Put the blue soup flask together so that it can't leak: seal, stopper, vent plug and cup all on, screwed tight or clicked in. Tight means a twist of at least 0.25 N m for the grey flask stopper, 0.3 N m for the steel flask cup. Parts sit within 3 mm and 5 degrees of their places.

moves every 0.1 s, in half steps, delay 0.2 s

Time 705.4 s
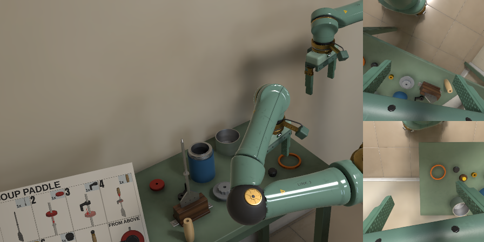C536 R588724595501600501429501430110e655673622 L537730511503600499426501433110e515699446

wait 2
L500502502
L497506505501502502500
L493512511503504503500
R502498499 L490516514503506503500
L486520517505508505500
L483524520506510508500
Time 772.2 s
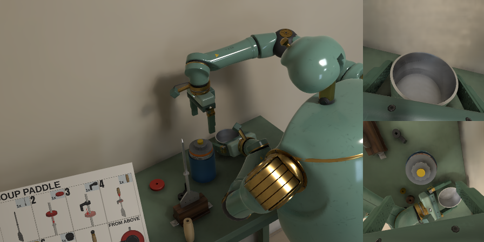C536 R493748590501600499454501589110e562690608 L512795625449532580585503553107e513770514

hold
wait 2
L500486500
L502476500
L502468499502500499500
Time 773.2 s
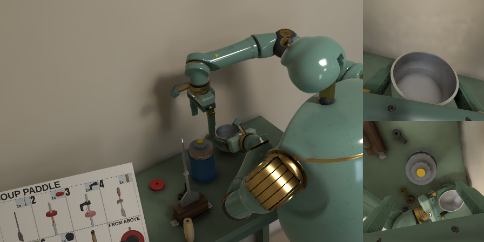C536 R493748590501600499454501589110e562690608 L512788625449531580584500554090e512770513

L506472493524490479500
L506474493524490477500
L506476493525492475500
L506474491525492475500
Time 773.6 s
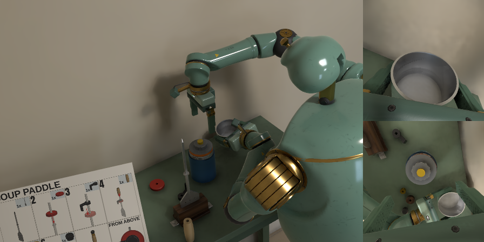C536 R493748590501600499454501589110e562690608 L513783624448527581579481558090e514772512

L507476489525492475500
L508476492527492476500e511508490
L510478492527492476500
L511478490525494475500
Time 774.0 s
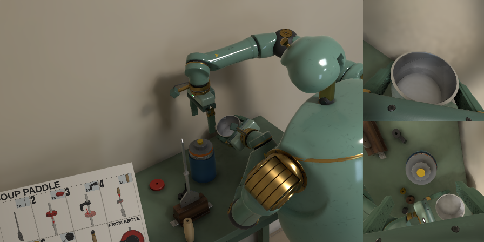C536 R493748590501600499454501589110e562690608 L514778622448522582570457556090e517774509

L509478488525494475500
L509478488525494475500
L511478488525494475500
L509478488525496473500
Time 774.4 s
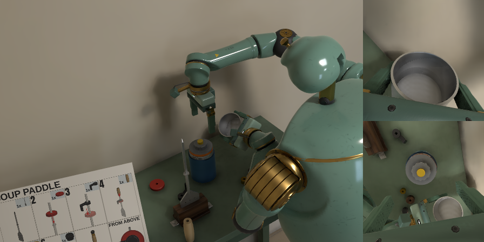C536 R493748590501600499454501589110e562690608 L516773620447517583558435550090e520776506

L509478488525496473500
L510480486525496475500
L512480486525496475500
L512482486525498473500
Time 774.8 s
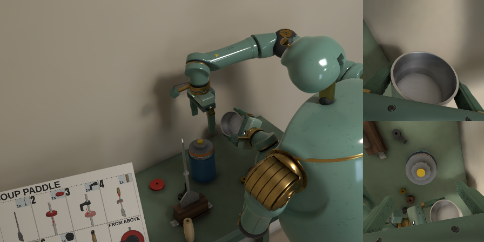C536 R493748590501600499454501589110e562690608 L517769617448512584542418538090e524778503

L511482488525498473500e502504490
L511482488525498473500e492502492
L509482488525498475500e498504491
L513482487525500473500e509506488
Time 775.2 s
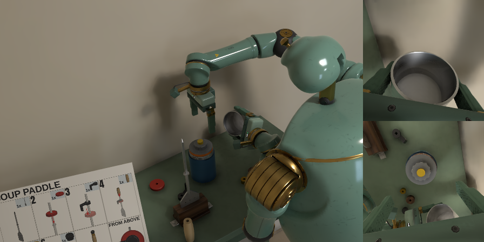C536 R493748590501600499454501589110e562690608 L520765615448507585524406523090e527780500

L514484485525500473500e505506489
L512484486525500473500e496502491
L511488488525500475500e500504492
L511488490525502473500
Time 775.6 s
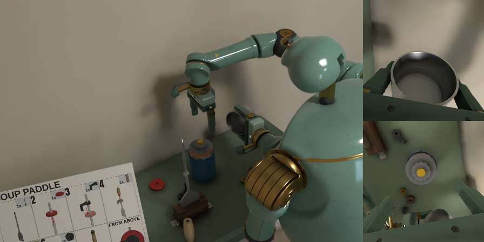C536 R493748590501600499454501589110e562690608 L522762612449502586505400505090e527781498

L513488489523502473500
L511486488523504473500
L509488488525504475500e500502490
L507490489525504473500e487500493
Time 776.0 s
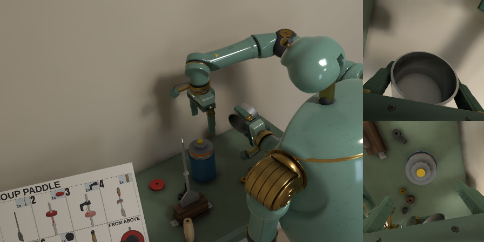C536 R493748590501600499454501589110e562690608 L524759610449497586485402488090e528782496

L506490491525504473500e491500496
L506488491523504473500
R502498500 L506490493523504473500
R510492502 L506490493523506473500
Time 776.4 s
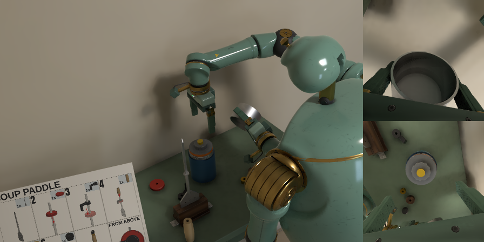C536 R493748590501600499454501589110e562690608 L525758607451491587466410472090e528782494

R521486505 L506492493525506475500
R531480508 L506492493525506475500
R539476509e533492526 L505492495523508473500
R541474510 L505492497523508473500
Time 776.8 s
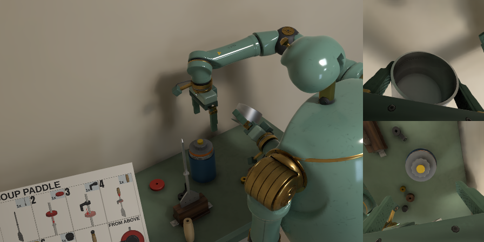C536 R496747591501600499454501589110e564689610 L526756606452486587448425459090e530783492

R542474512 L505494497523508473500
R544472513 L502494499523508473500
R545472511 L502494499523510473500
R544476513 L502494499523510475500
